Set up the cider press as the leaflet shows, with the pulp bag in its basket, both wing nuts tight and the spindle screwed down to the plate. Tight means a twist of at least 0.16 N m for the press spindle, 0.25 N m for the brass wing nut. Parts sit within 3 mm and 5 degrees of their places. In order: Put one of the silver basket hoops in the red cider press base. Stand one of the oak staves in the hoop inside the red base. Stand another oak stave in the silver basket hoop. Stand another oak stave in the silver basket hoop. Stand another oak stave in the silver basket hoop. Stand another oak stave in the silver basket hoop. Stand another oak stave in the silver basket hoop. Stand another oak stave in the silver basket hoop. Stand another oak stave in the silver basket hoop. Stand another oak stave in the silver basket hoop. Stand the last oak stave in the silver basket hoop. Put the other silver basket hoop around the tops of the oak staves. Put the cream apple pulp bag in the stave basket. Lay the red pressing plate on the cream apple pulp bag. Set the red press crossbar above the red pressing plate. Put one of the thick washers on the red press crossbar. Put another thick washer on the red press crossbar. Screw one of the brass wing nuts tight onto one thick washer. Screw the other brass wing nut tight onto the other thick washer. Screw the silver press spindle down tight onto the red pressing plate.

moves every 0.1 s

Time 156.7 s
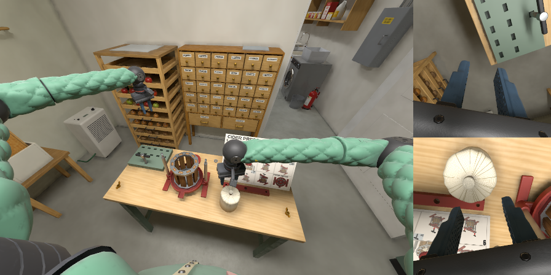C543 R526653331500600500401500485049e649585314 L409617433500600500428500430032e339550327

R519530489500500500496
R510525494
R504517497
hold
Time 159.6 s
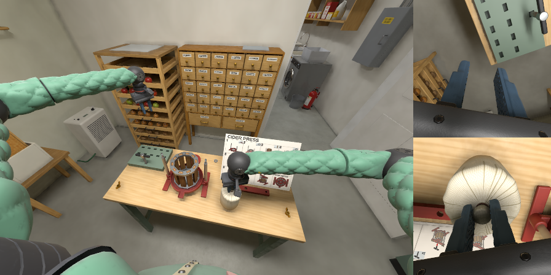C543 R530664328500600500401500486020e653591308 L409618433500600500428500430032e339550327

hold
hold
R501481499e499489505
R500463498e500480507
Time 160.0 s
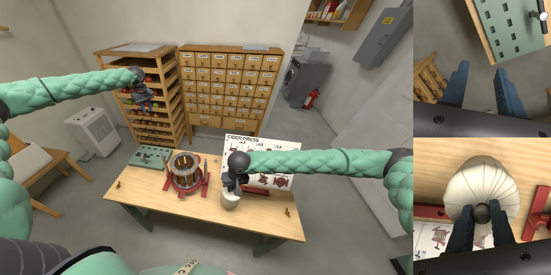C543 R530661328500600500401500486020e653589308 L409617433500600500428500430032e339550327

R499450499e500474508
R498446500e500472508
R497444501e498472509
R495443503e495470511
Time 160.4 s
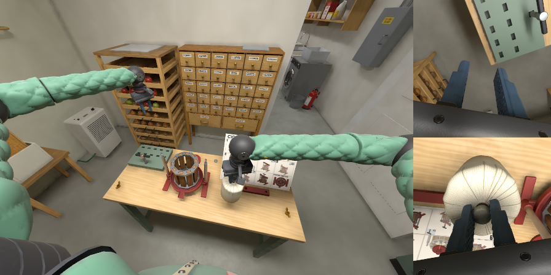C543 R530640329500600500401500486020e654578312 L408617433500600500428500430032e339550327

R491445504e491471514
R487445506e485471517
R481447510e482474520
R477451512e476476522
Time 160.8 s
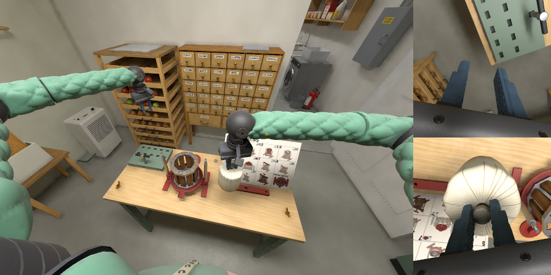C543 R524618332500600500401500485020e649565318 L408617433500600500428500430032e339550327

R470455516e469477526
R466462518e465481527 Le507500508
R462470521e460485528
R459478522e457490527
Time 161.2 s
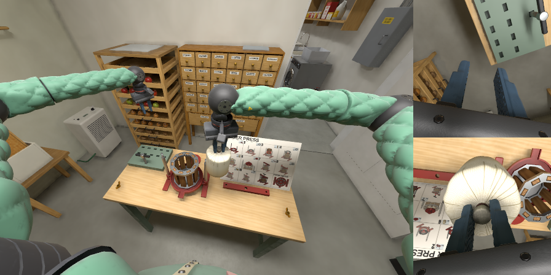C543 R510603340500600500401500485020e634556330 L409618433500600500428500430032e339550327

R456484523e455495527
R455490524e452497525
R455496524e451501523
R456501524e453503520
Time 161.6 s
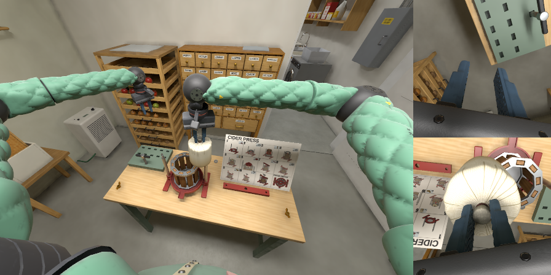C543 R491601351500600500401500486020e616555340 L409619433500600500428500430032e339550326

R456508523
R461516521
R470525516
R480532511
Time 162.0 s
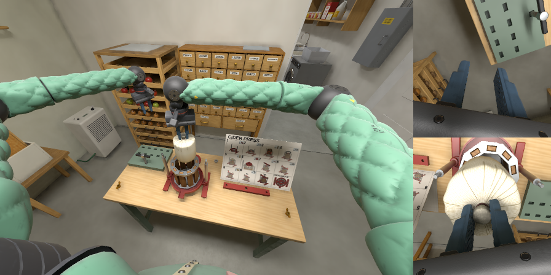C543 R475606360500600500401500486020e599558346 L409618433500600500428500430032e340550326

R491530504
R497523501
R501511499
hold
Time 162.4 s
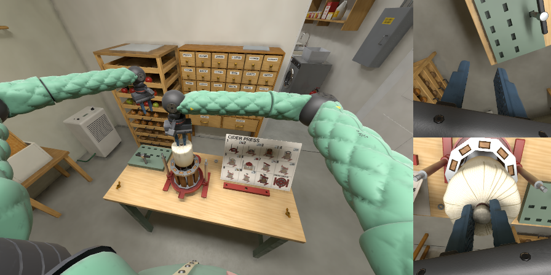C543 R470619362500600500401500485020e596564346 L410618433500600500428500430032e340550326

hold
hold
R501500497
R501504497
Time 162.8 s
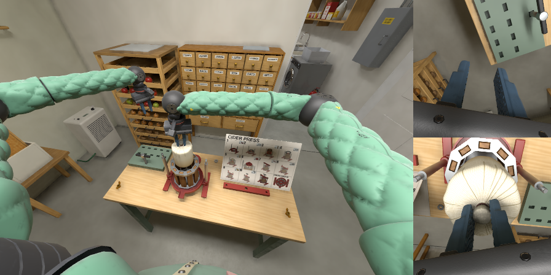C543 R470620362500600500401500485020e596564346 L409618433500600500428500430032e340550326

R502506497499500500500
R502507498
R501507498
R500508499
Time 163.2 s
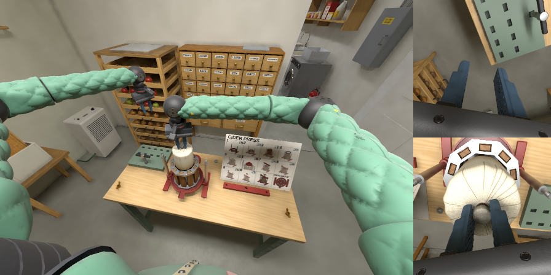C543 R470624361500600499401500485020e596567346 L409618433500600500428500430032e340550326

R501515499
R501523498
R501527498
R501528499
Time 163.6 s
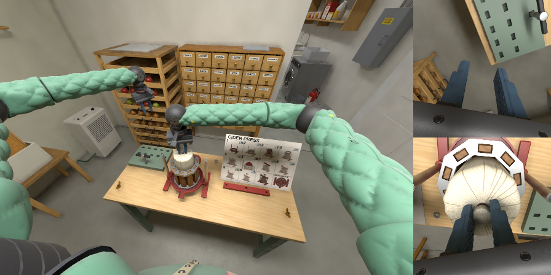C543 R470635362500600499401500485020e596572346 L409618433500600500428500430032e340550326

R501528499
R501529498
R501529498
R501527498
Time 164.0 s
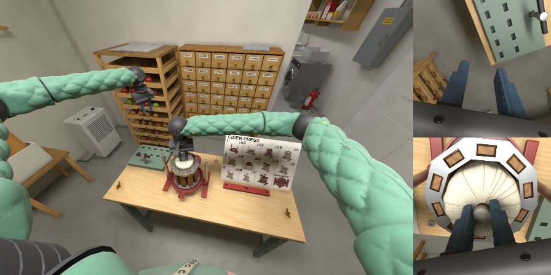C543 R470649362500600499401500486020e595580345 L409618433500600500428500430032e340550326

R501521498
R501514498
R501510498
R501506499
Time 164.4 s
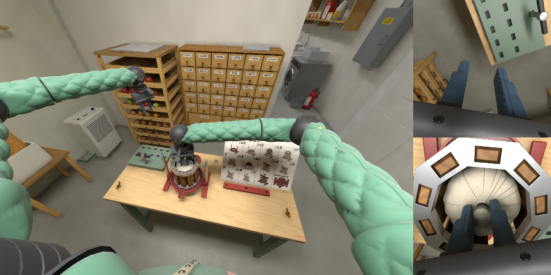C543 R470658361500600499401500485020e594585344 L409618433500600500428500430032e340550326

R501501499
hold
hold
R501499499500500500520
hold
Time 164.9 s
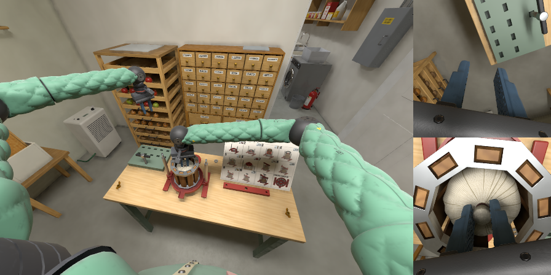C543 R470659362500600499401500485020e594585344 L409618433500600500428500430032e340550326

hold
hold
hold
hold
R501490498
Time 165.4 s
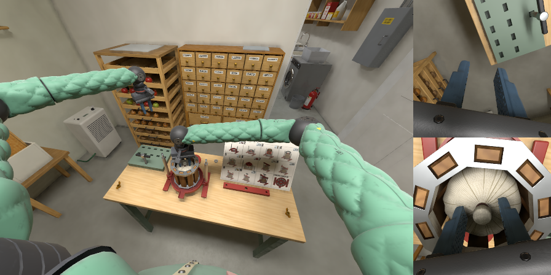C543 R470659362500600499401500485040e594585344 L409618433500600500428500430032e340550326

R501475498501502500500
R501463500501506500504
R501458503500512500500
R502463509500517500507
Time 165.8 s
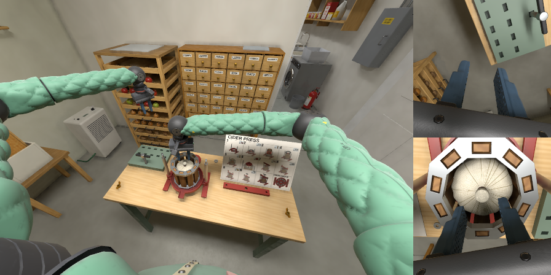C543 R471644363500600500400500498047e595579345 L409618433500600500428500430032e340550326

R504473516500519500500
R505486523500519500503
R505497528500518500500
R506506534500518500503
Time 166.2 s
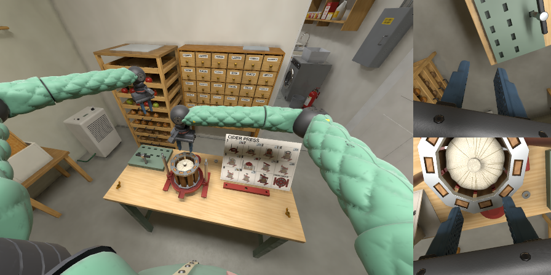C543 R472640374500600499403500526053e595576345 L409618433500600500428500430032e340550327

R507516538500518500500
R508524539501517500503
R508530539501516500500
R507534537501515500500
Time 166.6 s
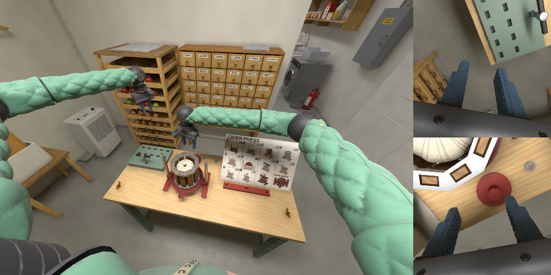C543 R475651392500600499413501549056e593581345 L409618433500600500428500430032e340550326

R506539532501513500500
R505543526501510500503
R505547520501508500500
R504547514501506501500
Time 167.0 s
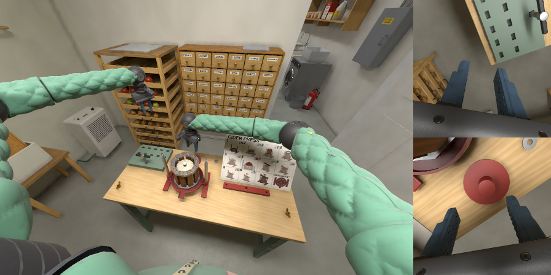C543 R477671402501600499421501562059e588590344 L409618433500600500428500430032e340550326

R503547509501504501500
R501540504501502500500
R500532500
R501518499
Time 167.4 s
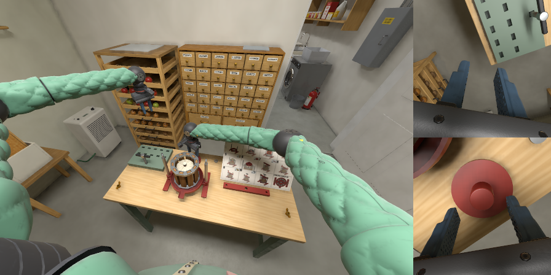C543 R477687404500600499423501564059e584599342 L409618433500600500428500430032e340550326

hold
R501500499
hold
hold
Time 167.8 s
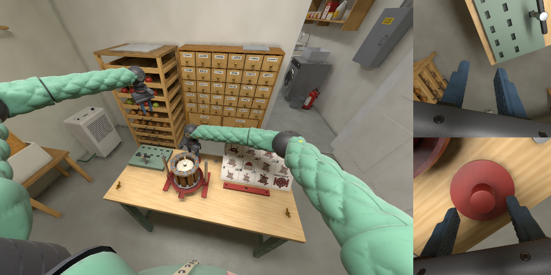C543 R478688405500600500423500564059e584600342 L409618433500600500428500430032e340550326

R501508499
R501518499
R501520499
R500515500
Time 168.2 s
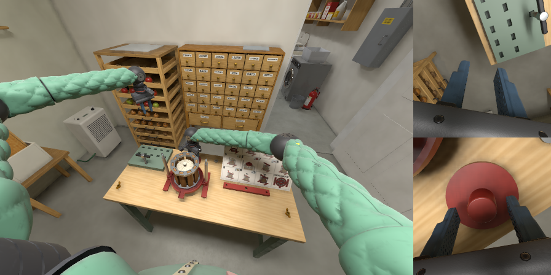C543 R478695405500600500423500564059e582603341 L409618433500600500428500430032e340550326

R500513499
R501510499
hold
R501500498
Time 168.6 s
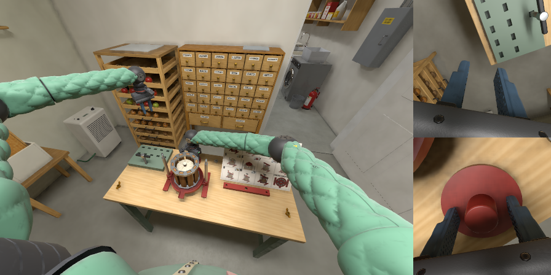C543 R478699405500600500423500564059e581606340 L409618433500600500428500430032e340550326

R501498498501500500460
R501499499501500500460
R500498499500500500460
R500498499500500500464
R500497499
